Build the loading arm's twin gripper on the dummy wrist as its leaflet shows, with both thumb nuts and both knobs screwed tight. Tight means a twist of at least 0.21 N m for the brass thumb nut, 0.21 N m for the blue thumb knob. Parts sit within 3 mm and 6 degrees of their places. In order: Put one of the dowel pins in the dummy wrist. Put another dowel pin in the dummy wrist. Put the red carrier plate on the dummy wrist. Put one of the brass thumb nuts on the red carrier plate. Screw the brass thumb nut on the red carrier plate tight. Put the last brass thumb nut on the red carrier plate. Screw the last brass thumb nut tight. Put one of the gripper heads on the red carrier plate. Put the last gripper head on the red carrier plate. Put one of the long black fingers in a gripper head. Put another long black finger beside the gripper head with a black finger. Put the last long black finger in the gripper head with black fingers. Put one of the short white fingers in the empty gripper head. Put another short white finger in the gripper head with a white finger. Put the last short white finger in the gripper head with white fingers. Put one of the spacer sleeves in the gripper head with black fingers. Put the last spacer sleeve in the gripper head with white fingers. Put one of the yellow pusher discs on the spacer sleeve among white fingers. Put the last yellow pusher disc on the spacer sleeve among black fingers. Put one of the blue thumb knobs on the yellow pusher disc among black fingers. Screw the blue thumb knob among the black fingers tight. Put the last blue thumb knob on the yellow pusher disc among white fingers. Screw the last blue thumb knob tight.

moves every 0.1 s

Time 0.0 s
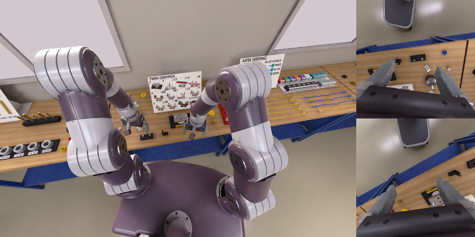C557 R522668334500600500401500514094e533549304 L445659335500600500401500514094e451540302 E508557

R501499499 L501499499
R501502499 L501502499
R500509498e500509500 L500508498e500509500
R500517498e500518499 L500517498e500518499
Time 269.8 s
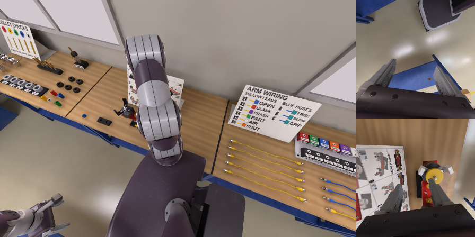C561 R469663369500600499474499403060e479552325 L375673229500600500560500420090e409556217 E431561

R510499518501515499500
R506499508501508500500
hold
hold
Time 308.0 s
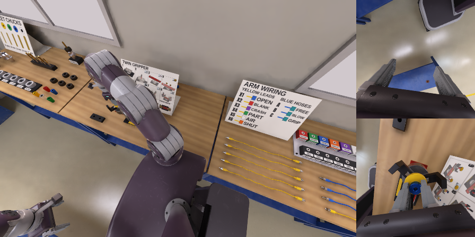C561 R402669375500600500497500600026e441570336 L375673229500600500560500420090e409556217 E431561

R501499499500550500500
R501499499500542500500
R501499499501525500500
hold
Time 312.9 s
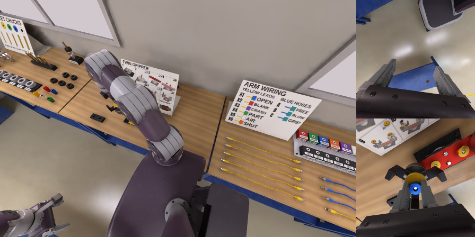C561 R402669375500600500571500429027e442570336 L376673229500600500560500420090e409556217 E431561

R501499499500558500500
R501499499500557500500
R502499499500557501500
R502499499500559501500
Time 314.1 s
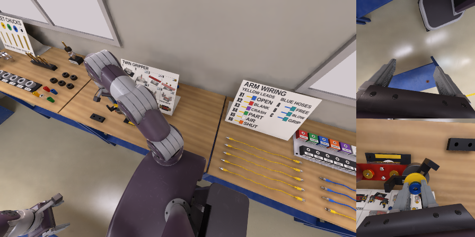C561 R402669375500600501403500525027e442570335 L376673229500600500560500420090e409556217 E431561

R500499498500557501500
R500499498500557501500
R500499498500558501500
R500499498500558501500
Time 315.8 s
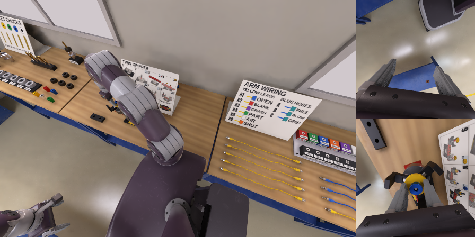C561 R402669375500600500546500589038e442570336 L376673229500600500560500420090e409556217 E431561

R501499499501475500500
R501498499500459500500
R501498499500449500500
R501499499500444500500
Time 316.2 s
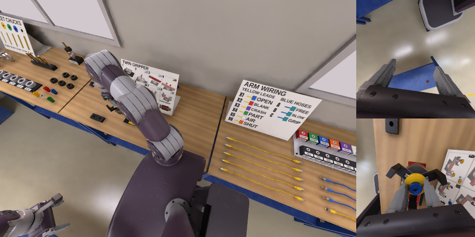C561 R402669375500600501494499600038e442570336 L376673229500600500560500420090e409556217 E431561

R501499499500442500500
R501499499500442500500
R501499499500442500500
R501499499500443500500
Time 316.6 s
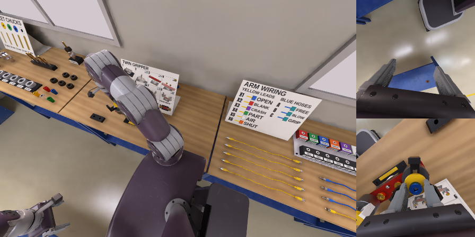C561 R402669375500600501420499560038e442570336 L376673229500600500560500420090e409556217 E431561

R501499499500442500500
R501499499500442500500
R501499499500442499500
R501498499500442499500
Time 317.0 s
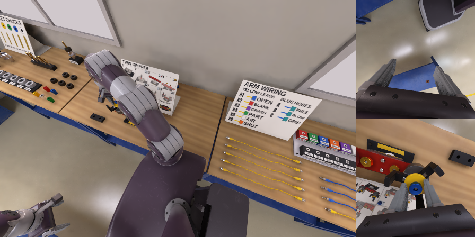C561 R402669375500600500403500478038e442570336 L376673229500600500560500420090e409556217 E431561

R501498499500441500500
R501499499500442500500
R501499499500442500500
R500499499501442500500
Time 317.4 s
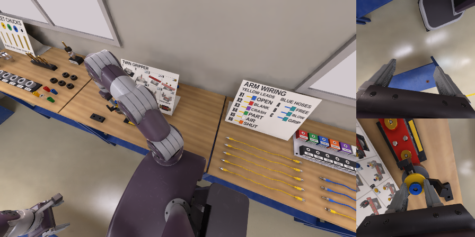C561 R402669375500600500455500411038e442570336 L376673229500600500560500420090e409556217 E431561

R500499499501442500500
R501499499500442500500
R501499499500442500500
R501499499500443500500
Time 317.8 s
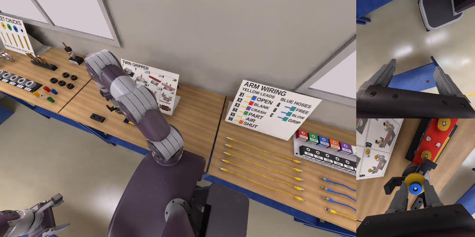C561 R402669375500600500539500408038e442570336 L376673229500600500560500420090e409556217 E431561

R501499499501442500500
R501499499501442500500
R501499499500442500500
R501498499500446500500
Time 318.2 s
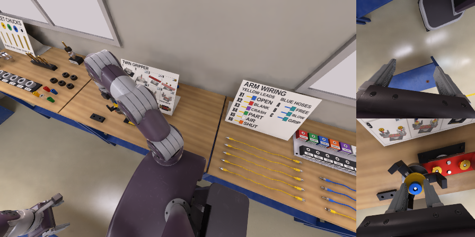C561 R402669375500600500595500470038e442570336 L376673229500600500560500420090e409556217 E431561

R501498499501453500500
R501499499501467500462
R501499499500485500500
hold
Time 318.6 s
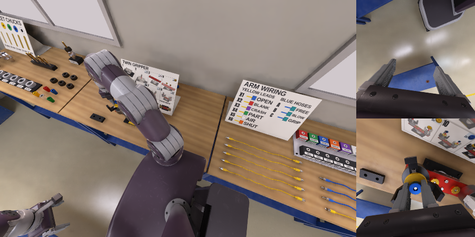C561 R402669375500600500598500520027e442570336 L376673229500600500560500420090e409556217 E431561

hold
hold
hold
R501499499500517500500
R501499499500535500500
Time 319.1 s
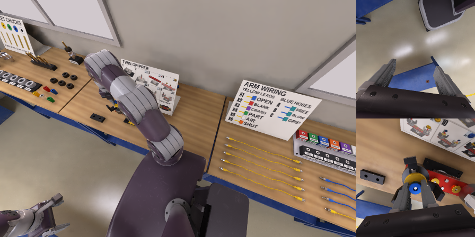C561 R402669375500600500599500510027e442570336 L376673229500600500560500420090e409556217 E431561

R501499499500547500500
R501499499500553500500
R501499499500557500500
R501499499500558501500
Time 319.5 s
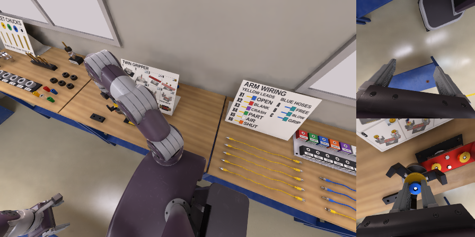C561 R402669375500600500578500438027e442570336 L376673229500600500560500420090e409556217 E431561

R501499499500558501500
R501499499500559500500
R501499499500558500500
R501499499500558501500
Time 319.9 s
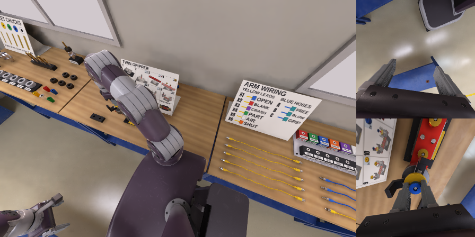C561 R402669375500600500503500400027e442570336 L376673229500600500560500420090e409556217 E431561

R501499499500558501500
R501499499500558500500
R501499499500559500500
R501500498500558500500
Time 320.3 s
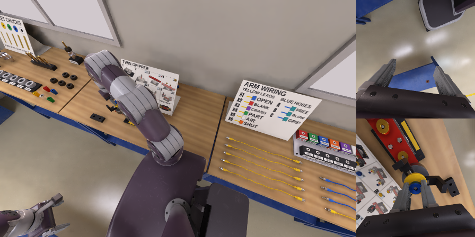C561 R402669375500600500425500434027e442570336 L376673229500600500560500420090e409556217 E431561

R501500498500558500500
R501500498500558501500
R501499498500558501500
R501499498500557501500
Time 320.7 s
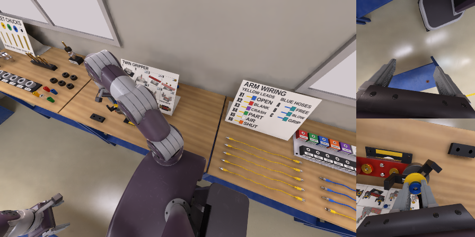C561 R402669375500600500401500514027e442570336 L376673229500600500560500420090e409556217 E431561

R501499498500558501500
R501499498500558501500
R501499498500559501500
R500499498500557501500
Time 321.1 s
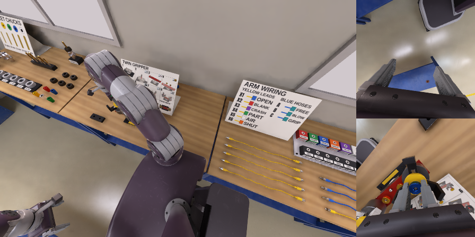C561 R402669375500600500447500585027e442570336 L376673229500600500560500420090e409556217 E431561

R500499498500557501500
R500499499500557501500
R500499499500550500500
R500499499501541500500
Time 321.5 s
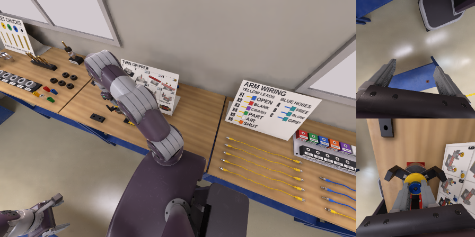C561 R402669375500600500525500597027e442570336 L375673229500600500560500420090e409556217 E431561

R500499499501525500500
hold
hold
hold
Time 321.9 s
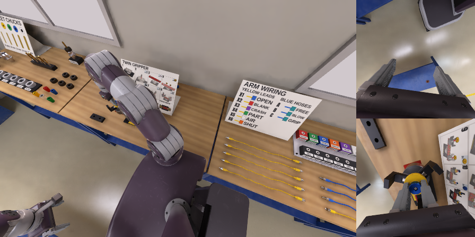C561 R402669375500600500546500589027e441570336 L375673229500600500560500420090e409556217 E431561

R500499499500500500514
R500499499500500500511
hold
hold
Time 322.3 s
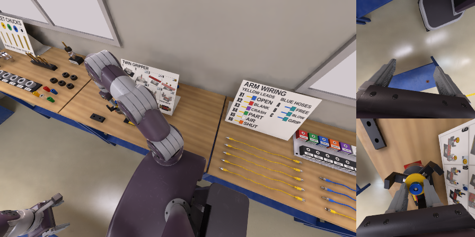C561 R402669375500600500546500589038e442570336 L376673229500600500560500420090e409556217 E431561

R501499499501491500500
R501499499501475500500
R501499499500460500500
R501499499500449500500
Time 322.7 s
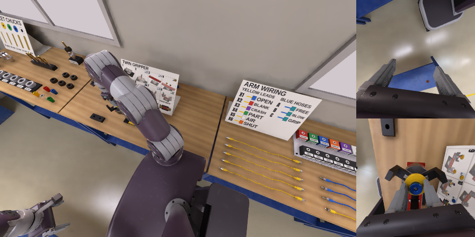C561 R402669375500600500504500600038e441570336 L376673229500600500560500420090e409556217 E431561

R501499499500445500500
R501499499500443500500
R501499499500442500500
R501498499500442500500
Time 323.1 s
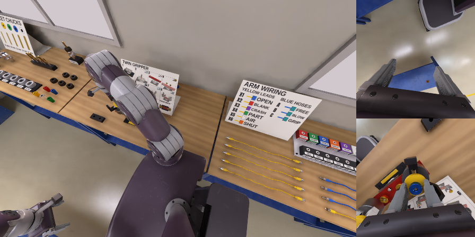C561 R402669375500600501427499568038e442570336 L376673229500600500560500420090e409556217 E431561

R501498499500442500500
R501499499500442500500
R501499499500443500500
R501499499500443499500
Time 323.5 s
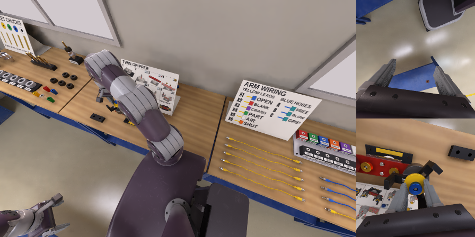C561 R402669375499600500401499488038e442570336 L376673229500600500560500420090e409556217 E431561

R501499499500443499500
R501499499500442500500
R501499499500442500500
R501499499500443500500
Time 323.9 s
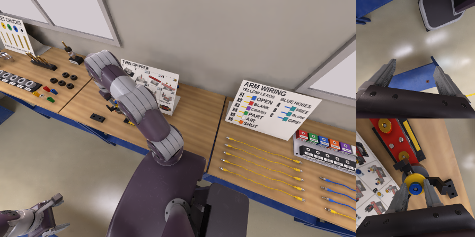C561 R402669375500600500445500417038e442570336 L376673229500600500560500420090e409556217 E431561

R501499499500443500500
R501499499501442500500
R501499499501442500500
R500498499500442500500
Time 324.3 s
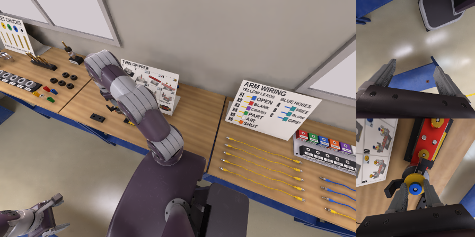C561 R402669375500600500528500404038e442570336 L376673229500600500560500420090e409556217 E431561

R501499499500442500500
R501499499501442500500
R501499499501443500500
R501499499500442500500
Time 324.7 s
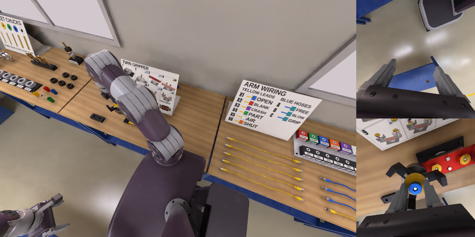C561 R402669375500600500591500459038e442570336 L376673229500600500560500420090e409556217 E431561

R501499499500446500500
R500499499500452500500
R500499499501467500462
R501498499501485500500
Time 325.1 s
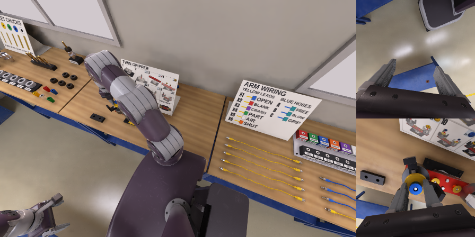C561 R402669375500600501598500518027e442570336 L376673229500600500560500420090e409556217 E431561

R501498499
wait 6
R501497499
hold
hold
R501498499500517500500
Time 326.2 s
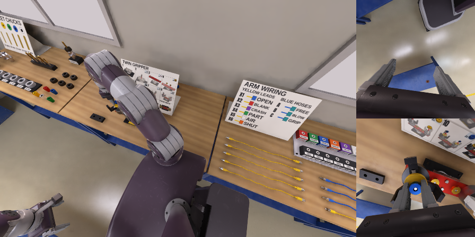C561 R402669375500600501598500519026e442570335 L376673229500600500560500420090e410556217 E431561

R501498499500535500500
R501498499500547500500
R501498499500554500500
R501498499500557501500
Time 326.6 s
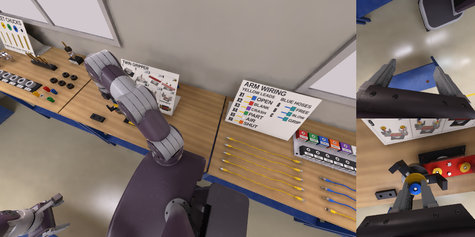C561 R402669375500600501589500455026e442570336 L376673229500600500560500420090e410556217 E431561

R501498499500557501500
R501498499500557501500
R501498499500558500500
R501498499500559500500
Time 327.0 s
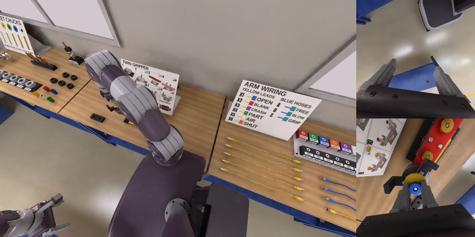C561 R402669375500600500523500403026e442570336 L376673229500600500560500420090e410556217 E431561

R501498499500558501500
R501498499500558501500
R502498499500558501500
R502498498500557500500
